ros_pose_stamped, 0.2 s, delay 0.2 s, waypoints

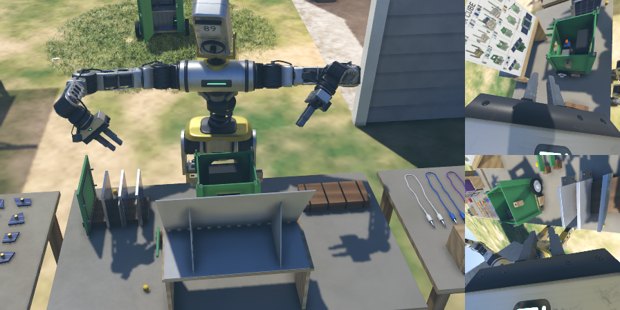R 439 -339 331, -5 64 -77, 7 -76 -64, 24. L 428 291 411, 49 -59 -64, -83 -10 -55, 18. Base. Camera 1819 61 1334, -80 0 -61, 0 100 0
right_pose: {position: {x: 0.4387, y: -0.3390, z: 0.3308}, orientation: {x: -0.939, y: -0.040, z: 0.013, w: 0.341}}
right_gripper: {position: 0.0240}
left_pose: {position: {x: 0.4280, y: 0.2910, z: 0.4109}, orientation: {x: 0.609, y: -0.670, z: 0.424, w: 0.017}}
left_gripper: {position: 0.0184}
base: {forward: 0.0000, left: 0.0000, turn_left: 0.000}

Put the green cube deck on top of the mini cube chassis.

right_pose: {position: {x: 0.4394, y: -0.3399, z: 0.3301}, orientation: {x: -0.939, y: -0.040, z: 0.014, w: 0.342}}
left_pose: {position: {x: 0.4288, y: 0.2896, z: 0.4109}, orientation: {x: 0.609, y: -0.670, z: 0.423, w: 0.017}}
base: {forward: 0.0514, left: -0.0040, turn_left: -0.159}
